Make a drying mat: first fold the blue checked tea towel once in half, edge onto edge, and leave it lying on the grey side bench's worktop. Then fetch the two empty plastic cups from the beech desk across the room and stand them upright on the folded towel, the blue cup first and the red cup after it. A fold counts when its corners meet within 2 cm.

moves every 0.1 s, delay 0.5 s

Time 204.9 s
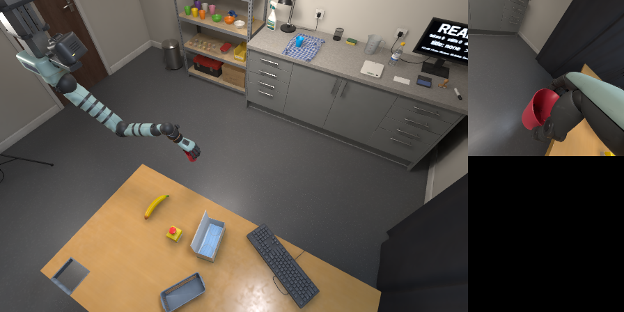C554 R438816491500600500597500476066t515506624i524587625m505588625r486582622l465582610e332787509

B500574499
B500574499
B500575499
B500574499
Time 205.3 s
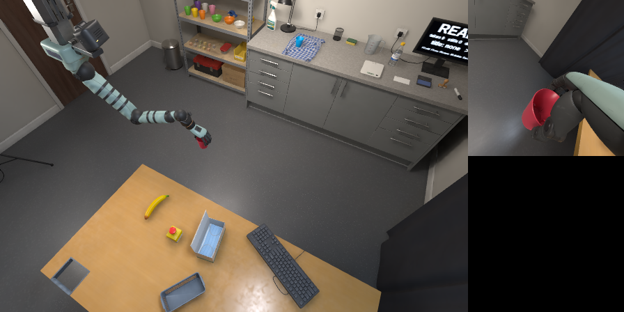C554 R454816518500600500597500475066t515506624i524587625m505588625r486582622l465582610e348787536

B500574499
B500573499
Rt501505500m500496499 B500572499
B500571499
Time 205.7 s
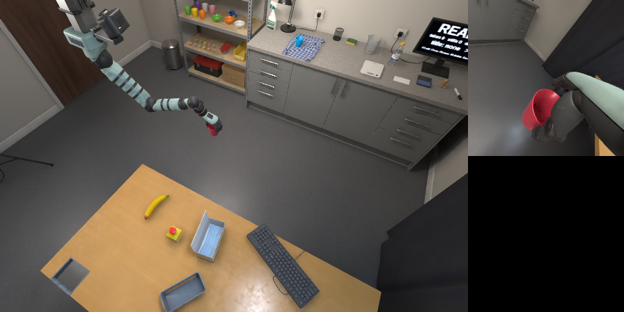C554 R471816546500600500597500475066t514507624i524587625m505588625r486582622l465582610e364787565

B500570499
B500568500
B500566500
B500565499
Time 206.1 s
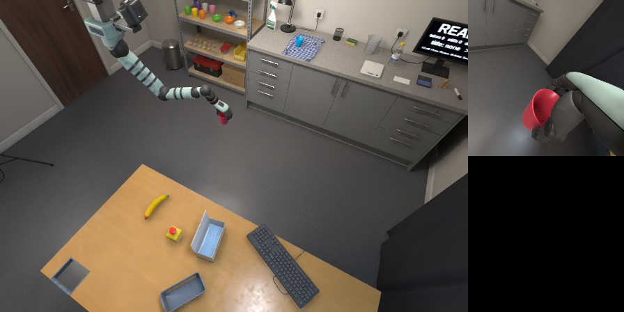C554 R487816574500600500597500475066t514507624i524587625m505588625r486582622l465582610e381787593

B500563499
B500560499
B500557499
B500555499
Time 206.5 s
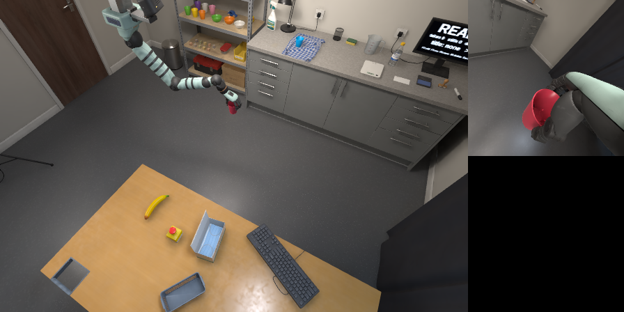C554 R503816600500600500597500475066t515506624i524587625m505588625r486582622l465582610e397787620

B500552500
B500550500
B500547499
B500543499
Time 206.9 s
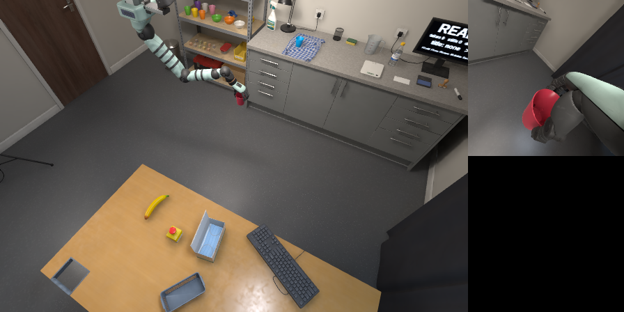C554 R517816623500600500597500474066t515506624i524587625m505588625r486582622l465582610e411787644

B500539500
Rt501506500m500497500 B500536500
B500533499
B500529499
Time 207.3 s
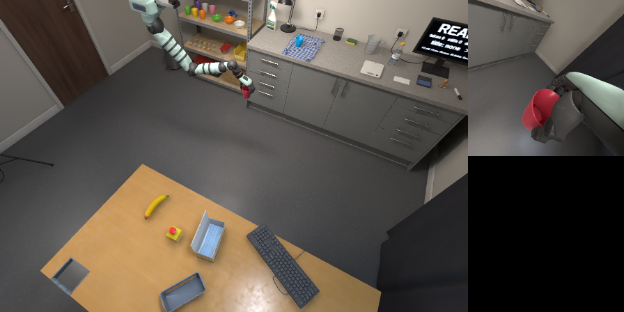C554 R528816643500600500597500474066t515506624i524587625m505588625r486582622l465582610e423787664

B500525500
B500521500
B500518500
B500514500
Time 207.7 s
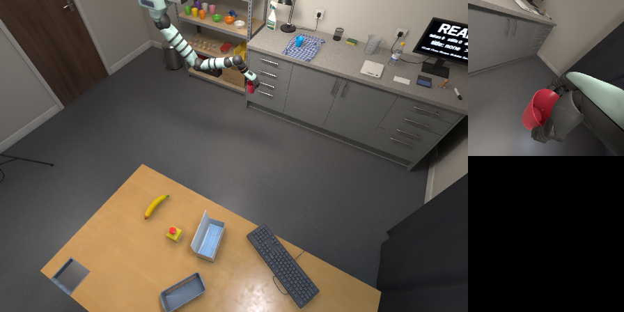C554 R537816657500600500597500474066t515506624i524587625m505588625r486582622l465582610e432787679

B500509500
B500505500
B501503500
B501504500
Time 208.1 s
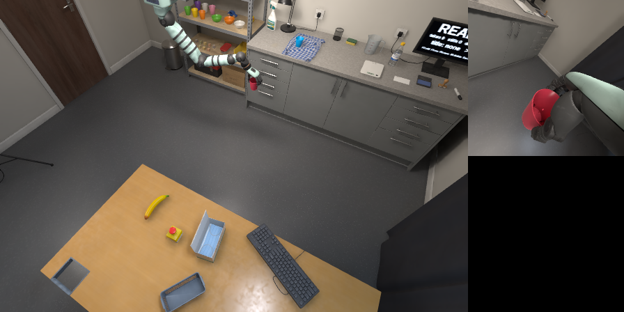C554 R543816666500600500597500474066t515506624i524587625m505588625r486582622l465582610e438787689

B503509500
B504517500
B506523500
B507529499
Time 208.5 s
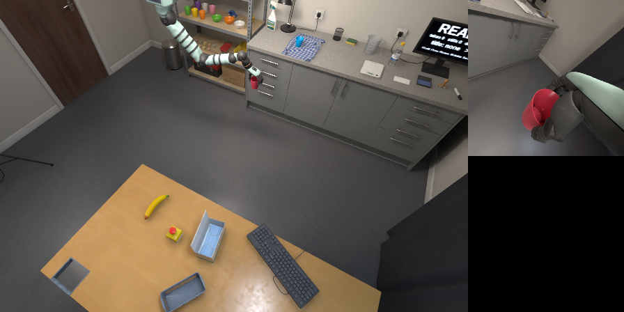C554 R544816669500600500597500474066t515506624i524587625m505588625r486582622l465582610e441787693

B509535499
B510540500
B512545500
B513549500
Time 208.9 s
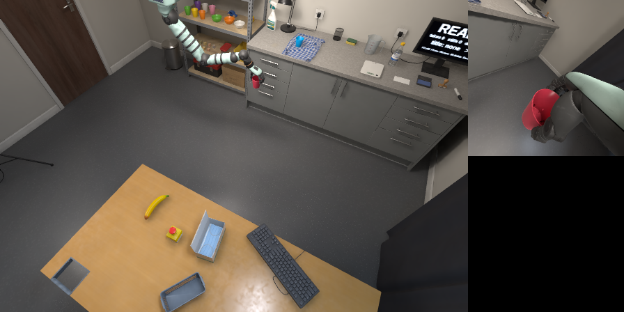C554 R548816673500600500597500474066t515506624i524587625m505588625r486582622l465582610e444787696

B514553499
B515557499
B516561499
B516563500
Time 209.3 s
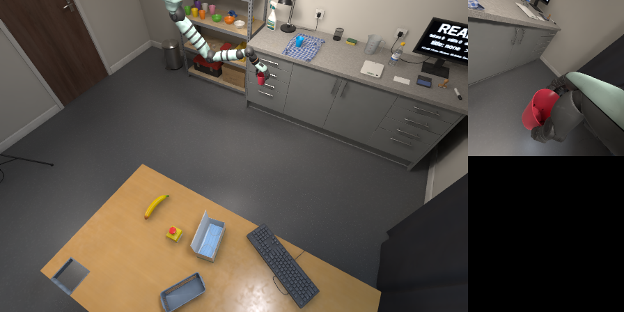C554 R560816684500600500597500474066t515506624i524587625m505588625r486582622l465582610e455787706

B517565500
B518568499
B518569499
B518569500
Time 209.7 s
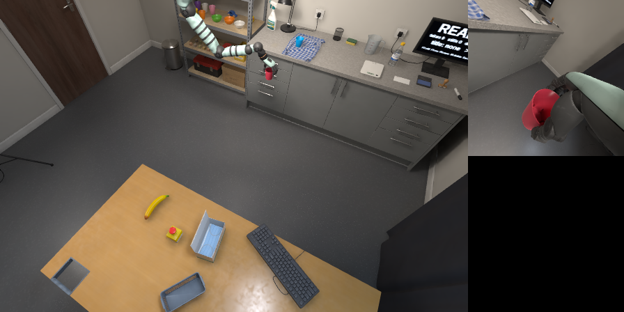C554 R578816701500600500596500474066t515506624i524587625m505588625r486582622l465582610e472787723

B518569500
B518568499
B517568499
B517566499
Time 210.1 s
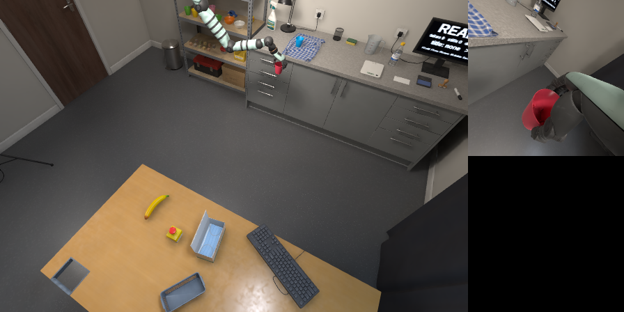C554 R600816722500600500596500473066t515506624i524587625m505588625r486582622l465582610e494787744

B517564499
B516561500
B515558500
B514555500
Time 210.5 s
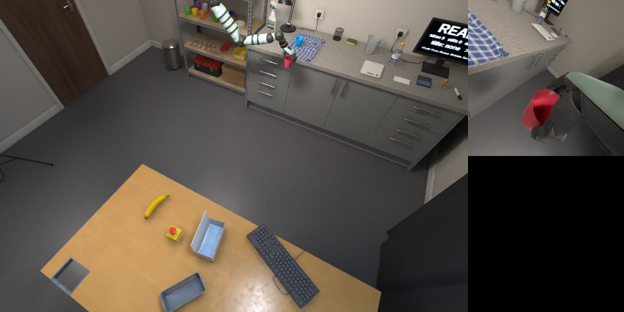C554 R623816744500600500596500473066t515506624i524587625m505588625r486582622l465582610e516787766

B513550499
B512545499
B510541500
B509536500
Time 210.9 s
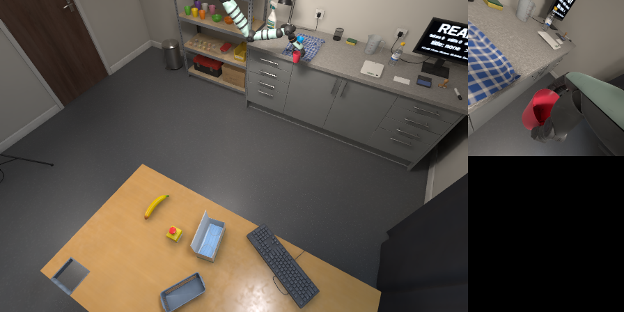C554 R643816764500600500596500473066t515506624i524587625m505588625r486582622l465582610e538787786

B508530500
B506524500
B505517500
B503511499
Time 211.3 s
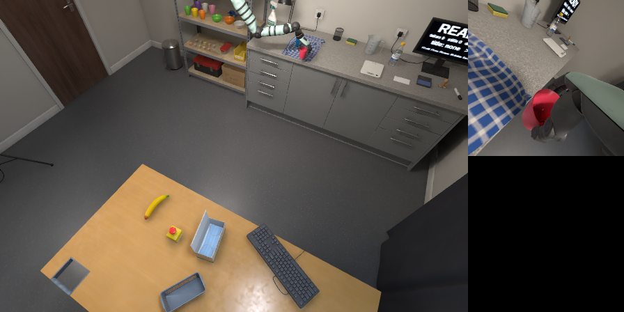C554 R660816779500600500596500473066t515506624i524587625m505588625r486582622l465582610e554787802

B501506500
R499500500
hold
hold
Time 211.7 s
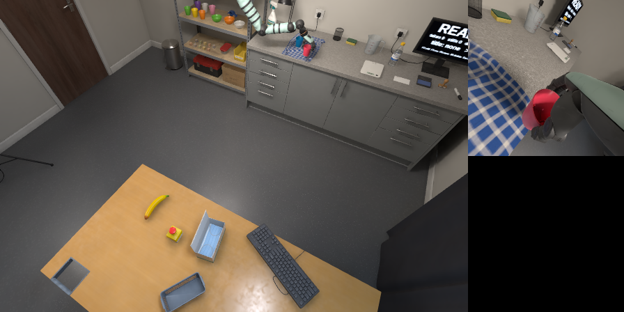C554 R669816788500600500596500473066t515506624i524587625m505588625r486582622l465582610e565787812

hold
R498502509500498500500
R496504520500497500500
R493507532500495500500t499506500i500497500
